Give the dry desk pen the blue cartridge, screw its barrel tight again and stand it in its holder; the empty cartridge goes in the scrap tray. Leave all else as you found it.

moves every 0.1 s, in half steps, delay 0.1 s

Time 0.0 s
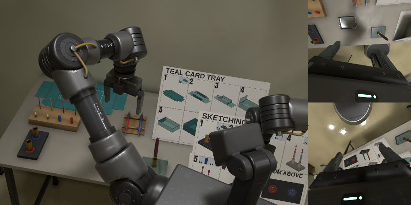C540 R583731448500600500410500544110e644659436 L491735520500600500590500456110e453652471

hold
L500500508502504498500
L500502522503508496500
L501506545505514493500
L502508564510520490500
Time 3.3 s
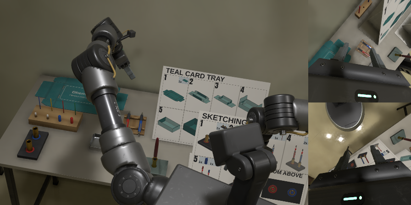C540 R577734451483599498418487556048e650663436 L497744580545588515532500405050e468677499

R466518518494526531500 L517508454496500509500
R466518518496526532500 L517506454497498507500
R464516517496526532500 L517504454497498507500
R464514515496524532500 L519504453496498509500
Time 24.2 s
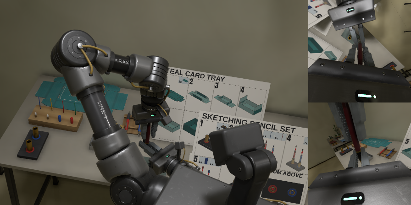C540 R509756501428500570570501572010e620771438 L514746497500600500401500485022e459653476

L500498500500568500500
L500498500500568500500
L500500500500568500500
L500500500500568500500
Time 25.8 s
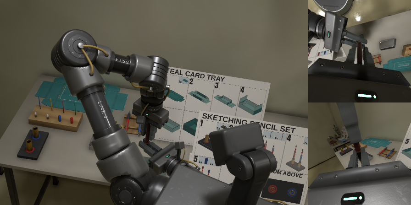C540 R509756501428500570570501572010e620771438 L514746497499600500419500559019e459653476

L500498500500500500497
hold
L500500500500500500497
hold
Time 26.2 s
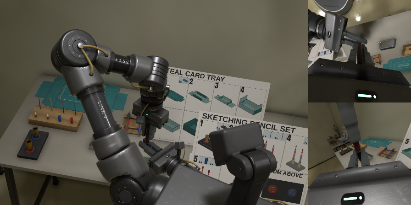C540 R509756501428500570570501572010e620771438 L514746497499600500419500559014e459653476

L500500500500500500497
hold
L500500498500500500497
L500500498500500500497
L502500498500500500497
L502500500500500500497
L500500500500500500497
L500500500500500500497
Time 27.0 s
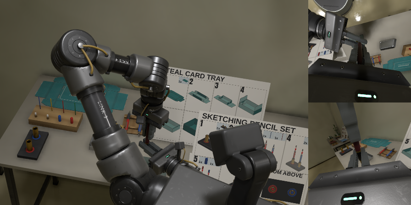C540 R509756501428500570570501572010e620771438 L514746497499600500419500559013e459652476

L500500500500500500497
L500500500500500500497
L500500498500500500497
L500500498500500500497
L500500500500500500497
L500500500498500500497
L502500500500500500497
L500500500500500500500
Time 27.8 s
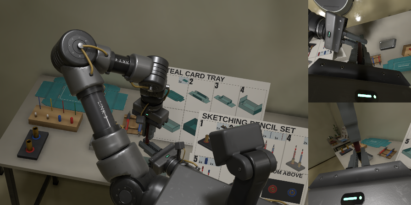C540 R509756501429500570570501571010e620771438 L514746497499600500419500559013e459653476

hold
hold
L500500500500486500500
L502500498500454500500
L502500498500426500500
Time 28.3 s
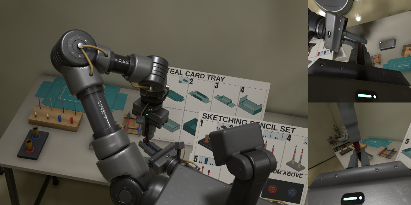C540 R509756501428500570570501572010e620771438 L514746497500600500416500554013e459652476

L502500498500414500500
L500500498500412500500
L500500500500412500500
L500500500500412500500
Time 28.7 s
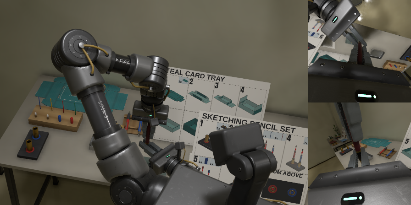C540 R509756501428500570570501572010e620771438 L514746497499600500400499499013e460652476

L500500500500412500500
L502500498500412500500
L500500498500414500500
L500498498500412500500
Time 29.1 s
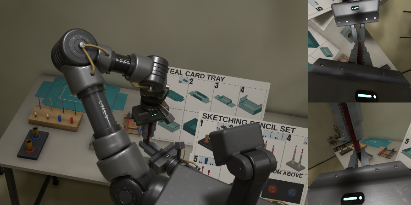C540 R509756501429500570570501571010e620771438 L514745497499600500418499443013e460651475

L500500498500412500500
L500500500500412500500
L502500500500412498500
L502498500500412498500
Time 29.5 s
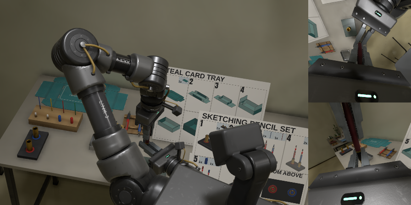C540 R509756501429500570570501571010e620771438 L513745497500600500472500404013e460650475

L500498498500412500500
L500500498500412500500
L502500498500412500500
L502500500500412500500
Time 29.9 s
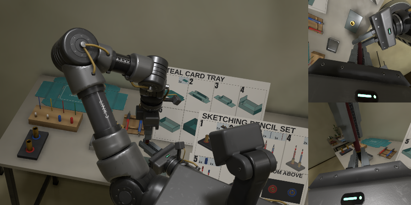C540 R509756501428500570570501572010e620771438 L513745497500600500523500403013e460650474

L500500500500412500500
L500498500500412500500
L500498500500428500500
L500500500500458500500
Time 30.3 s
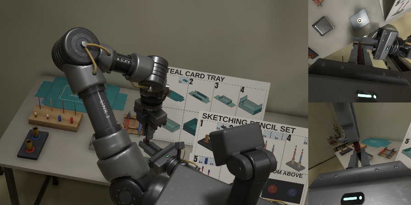C540 R509756501428500570570501572010e620771438 L513745497499600500573500432013e461649474

hold
L500500500
hold
hold
hold
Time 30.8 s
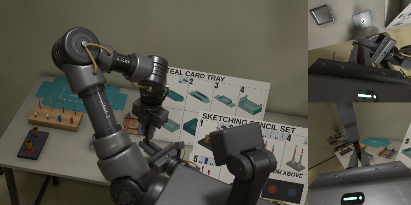C540 R509756501429500570570501571010e620771438 L513745497500600499581500441013e461649474

L500498500
hold
L500496500
hold
R500500500 L500500500
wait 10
L500500498
hold
hold
hold
hold
hold
L500500500500500500515
L500500500500500500509
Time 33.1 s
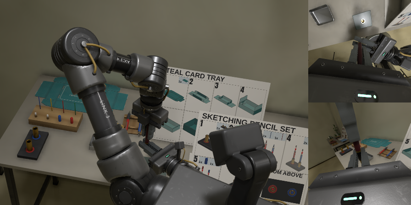C540 R509756501429500570570501571010e620771438 L513745497500600500581500441017e461649473

hold
hold
hold
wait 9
L500500498500508500500
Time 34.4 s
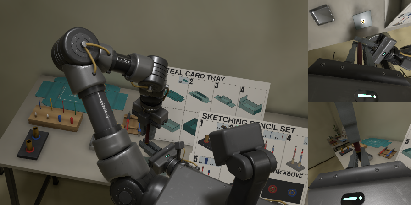C540 R509756501428500570570501572010e620771438 L513745497500600500581500441022e461649473

L502500498500530500500
L502498500500554500500
L502498500500566500500
L500500500500568500500
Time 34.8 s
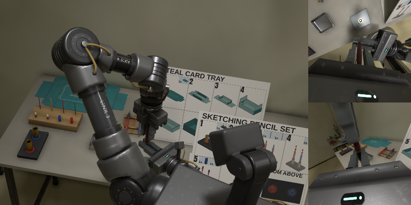C540 R509756501428500570570501572010e620771438 L514745497500600500555500417022e461649473

L500500500500568500500
L500500500500568500500
L502500498500568500500
L502500498500568500500
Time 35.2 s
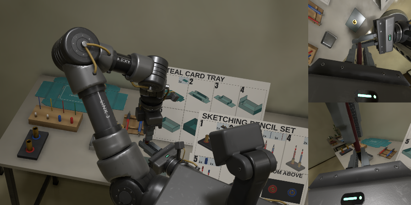C540 R509756501428500570570501572010e620771438 L514745497500600500512500401022e461649473

L502500498500570500500
L500498500500568500500
L500498500500568500500
L500500500500568500500
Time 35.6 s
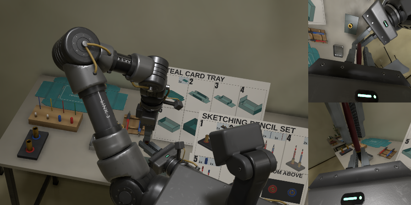C540 R509756501428500570570501572010e620771438 L514745497500600500472500404022e461649473

L500500500500568500500
L500500500500568500500
L500500500500568500500
L500500500500568500500
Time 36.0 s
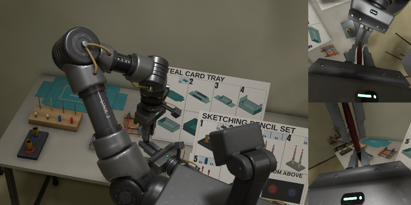C540 R509756501428500570570501572010e620771438 L514745497500600500427500431022e461649473

L500500500500568500500
L500500500500568500500
L500500500500568500500
L500498500500568500500
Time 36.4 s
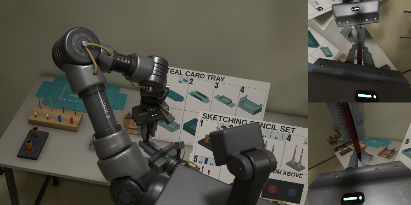C540 R509756501428500570570501572010e620771438 L514745497500600500406500466022e461649474

L500498500498568500500
L500498500500568500500
L500500500500568500500
L500500500500568500500
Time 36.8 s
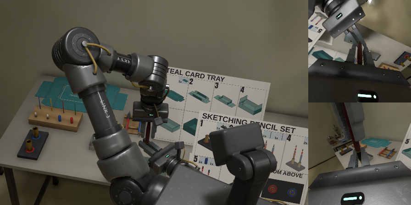C540 R509756501428500570570501572010e620771438 L514745497500600500401500517022e461649473

L502500500500568500500
L502500500500568500500
L500500498500562500500
L500500498500538500500
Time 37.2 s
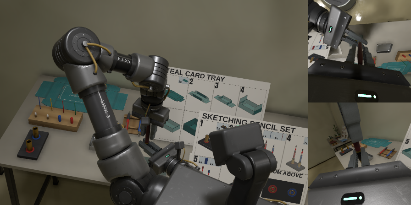C540 R509756501428500570570501572010e620771438 L514745497499600500418500557022e461649474

hold
L500500500
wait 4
L500498500500500500497
L500498500500500500497
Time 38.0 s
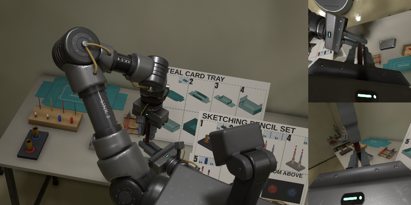C540 R509756501428500570570501572010e620771438 L514745497500600500419500559022e461649473

hold
L500500498500500500497
hold
L500500500500500500497
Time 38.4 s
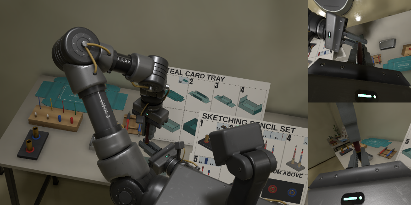C540 R509756501429500570570501571010e620771438 L513745497500600500419500559014e461649473

L500500500
L500500500500500500497
hold
L500500500500500500497
L500500500500500500497
L500500498500500500497
L500500498500500500497
L500500498500500500497
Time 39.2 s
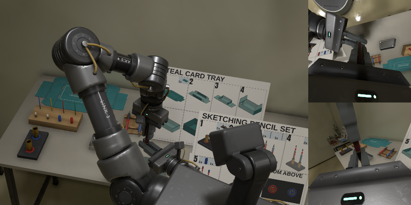C540 R509756501428500570570501572010e620771438 L513745497499600500419499559013e461649473

L500500500500500500497
L500500500498500500497
L500500500498500500497
L500500500500500500497
hold
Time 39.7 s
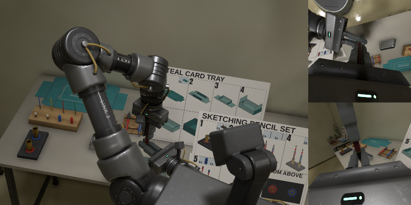C540 R509756501428500570570501572010e620771438 L513745497500600500419500559013e461649473

L500500498500500500497
L500500498500500500497
L500500500500500500497
L500500500500500500497
L500500500500500500497
L500500500500500500497
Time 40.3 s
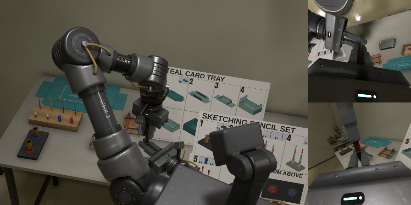C540 R509756501428500570570501572010e620771438 L513745497500600500419499559013e461649473

L500500498500500500497
L500500498500500500497
L500500498500478500497
L502500500500444500497
L502500500500420500497
L500500498500412500497
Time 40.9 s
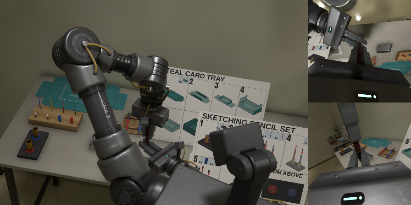C540 R509756501428500570570501572010e620771438 L513745497499600500403499524013e462648473

L500500498500412500497
L500500498500412500500
L502500498500412500500
L502500498500412500500
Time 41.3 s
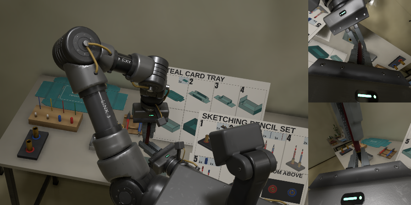C540 R509756501428500570570501572010e620771438 L513745497499600500404499472013e462648473

L502500500500412500500
L500498500498412498500
L500500500500414498500
L500500500500412500500
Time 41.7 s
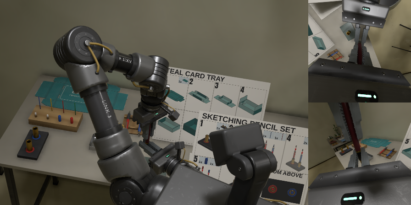C540 R509756501428500570570501572010e620771438 L513745497500600500436500423013e462647472

L502500500500412500500
L502498500500412500500
L502500500500412500497
L500500500500412500497
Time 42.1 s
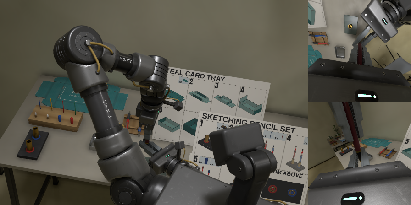C540 R509756501429500570570501571010e620771438 L514745497499600500490500401013e463647472

L500500500500412500497
L500498500500412500500
L500498500500412500500
L500500500500412500500
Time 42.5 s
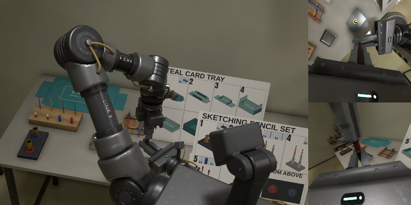C540 R509756501428500570570501572010e620771438 L514745497499600500548500412013e463646472

L500500500500412500500
L502500500500434500497
L502500498500468500497
L500500498500492500497
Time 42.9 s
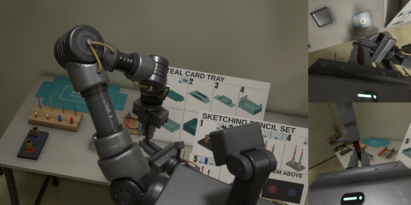C540 R509756501428500570570501572010e620771438 L514745497499600500581501441013e464646471

L500500498500500500497
L500500500498500500497
L500500500498500500497
hold
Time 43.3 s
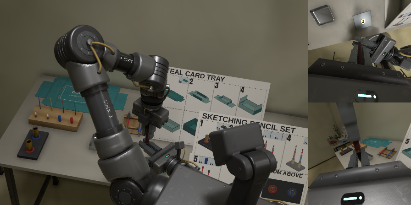C540 R509756501428500570570501572010e620771438 L514745497499600499581500441013e464646472

L500500500500500500500
L500498500
Le495506505
L502498500
L502498500e493510507
